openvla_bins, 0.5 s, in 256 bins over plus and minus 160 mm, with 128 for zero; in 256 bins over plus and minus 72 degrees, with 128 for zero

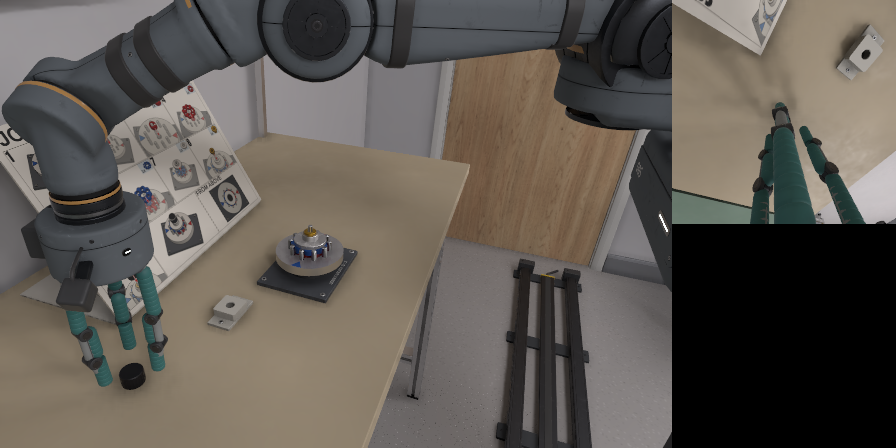R -247 159 563, -2 87 49, 59 -38 71, 52. Base. Camera 464, 2 -87 -50

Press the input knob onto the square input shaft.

127 142 135 128 128 128 103 128 128 128
